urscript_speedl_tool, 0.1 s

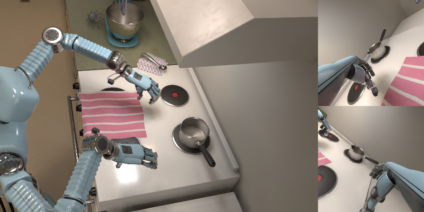R 89 1121 687, 0 100 0, 96 0 26, 108, tips 16 23 126, 25 155 127, 7 155 127, -11 156 122, -28 156 103. L 125 1189 1092, 7 100 3, -96 6 27, 44, tips 16 -59 127, 25 -120 128, 6 -119 127, -11 -120 122, -28 -122 106. Camera 2183, 12 74 66, 99 -16 0

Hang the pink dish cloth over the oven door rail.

speedl(in_tool([0.000, 0.000, 0.000, 0.00, 0.00, 0.00]), a=5) # right
rq_move(0) # right
set_thumb([0.000, 0.000, 0.000]) # right
set_index([0.000, 0.000, 0.000]) # right
set_middle([0.000, 0.000, 0.000]) # right
set_ring([0.000, 0.000, 0.000]) # right
set_little([0.000, 0.000, 0.000]) # right
speedl(in_tool([0.218, -0.061, 0.029, -0.07, 0.07, 0.54]), a=5) # left
rq_move(152) # left
set_thumb([0.000, 0.000, 0.000]) # left
set_index([0.000, 0.000, 0.000]) # left
set_middle([0.000, 0.000, 0.000]) # left
set_ring([0.000, 0.000, 0.000]) # left
set_little([0.000, 0.000, 0.000]) # left
